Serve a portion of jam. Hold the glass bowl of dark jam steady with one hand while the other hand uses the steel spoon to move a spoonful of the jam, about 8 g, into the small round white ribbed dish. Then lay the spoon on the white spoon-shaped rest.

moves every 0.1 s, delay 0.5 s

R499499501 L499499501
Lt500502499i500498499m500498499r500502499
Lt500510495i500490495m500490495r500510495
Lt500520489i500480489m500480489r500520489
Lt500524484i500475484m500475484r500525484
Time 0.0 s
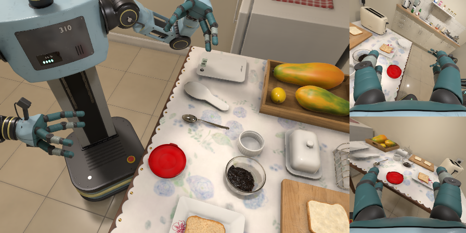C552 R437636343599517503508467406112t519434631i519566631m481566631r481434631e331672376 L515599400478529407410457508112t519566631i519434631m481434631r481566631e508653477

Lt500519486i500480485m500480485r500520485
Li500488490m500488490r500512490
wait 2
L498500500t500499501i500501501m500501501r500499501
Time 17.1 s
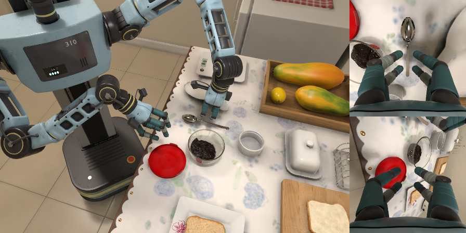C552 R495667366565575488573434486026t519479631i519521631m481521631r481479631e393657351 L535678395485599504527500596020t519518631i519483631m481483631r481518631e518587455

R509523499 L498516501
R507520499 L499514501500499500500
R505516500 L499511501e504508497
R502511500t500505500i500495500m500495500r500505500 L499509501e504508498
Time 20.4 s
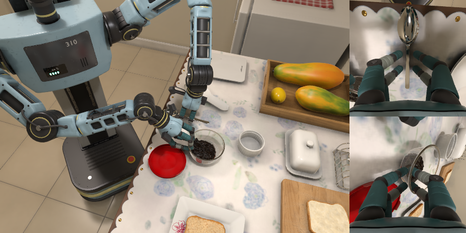C552 R517686366566575488573433486000t519493630i519509631m481509631r481493630e405656363 L516692402485599504526500596020t519518631i519483631m481482631r481519632e516585455

L499500500
Lt500495500i500505500m500506500r500494500
hold
Lt500495500i500506500
Lt500495500i500506500m500506500r500494500
Lt500495500i500506500m500506500r500494500
Lt500495500i500506500m500506500r500494500
Lt500495500i500503500m500501500r500499500
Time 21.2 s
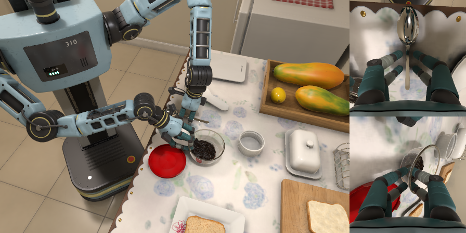C552 R517686366566575488573433486000t519493630i519509631m481509631r481493630e405656363 L516692402485599504527500596018t519517631i519483631m481482631r481518631e516585455

Lt500497498i500505497m500506497r500494497
Lt500496498i500508496m500509496r500491496
hold
Rt500513494i500476486r500520489 Lt500496498m500508497r500493497
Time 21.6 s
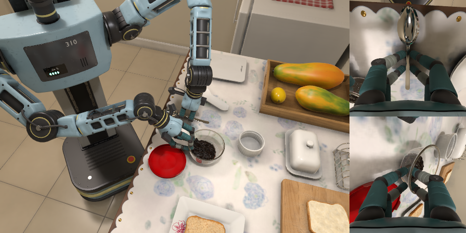C552 R517686366566575488573433486000t519493630i519509631m481509631r481493630e405656363 L516692402485599504527500596005t519511631i519490631m481489632r481512632e516585455

Li500507497
L499499501
L499498501
L499496501
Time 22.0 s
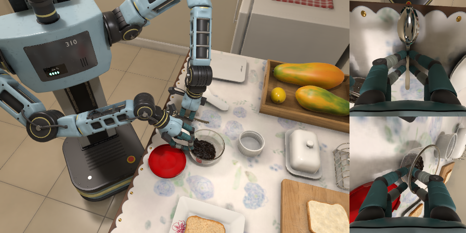C552 R517686366566575488573433486000t519493630i519509631m481509631r481493630e405656363 L516692402485599504527500596003t519509631i519491632m481489632r481511632e516585455

L498493500
L498491500
hold
hold
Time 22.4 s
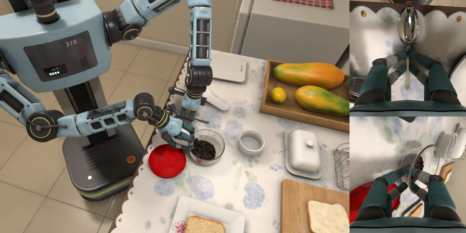C552 R517686366566575488573433486000t519493630i519509631m481509631r481493630e405656363 L516692402485599504527500596002t519509631i519491631m481490631r481510631e516585455

hold
hold
L499498500t500494497i500511495m500512495r500488495
L500497500t500493497i500512494m500513494r500487494
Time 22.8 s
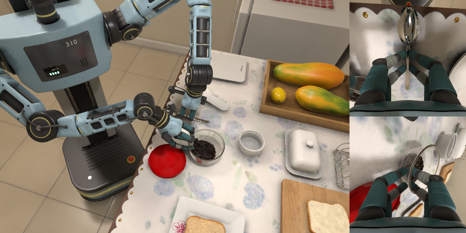C552 R517686366566575488573433486000t519493630i519509631m481509631r481493630e405656363 L516691402485599504526500596002t519509631i519491631m481490631r481510631e516584456

L500496500
L501495500i500512494m500513494
L504492500
L508488499
L515483498
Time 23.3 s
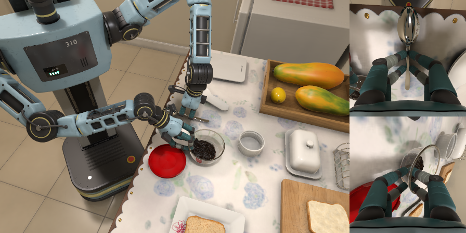C552 R517686366566575488573433486000t519493630i519509631m481509631r481493630e405656363 L516690402485599504526500596002t519509631i519491631m481490631r481510631e516584456

L520479496
L524476495
L525476495
L521479496
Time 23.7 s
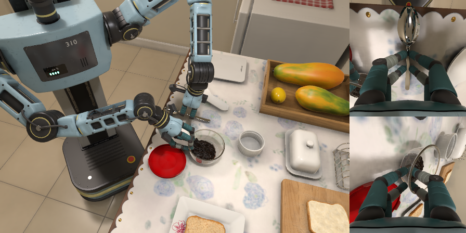C552 R517686366566575488573433486000t519493630i519509631m481509631r481493630e405656363 L517688402485599504526500596001t518509631i519492631m481490631r481510631e516584457

L516484498
L509490499
hold
hold
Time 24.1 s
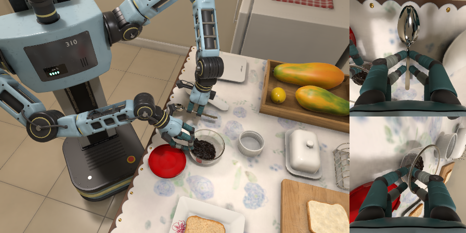C552 R517686366566575488573433486000t519493630i519509631m481509631r481493630e405656363 L524682400485599504526500596001t518509631i519492631m481490631r481510631e515584459

hold
L503496495499503498500
L510492489498507496500
L520486478496514492500
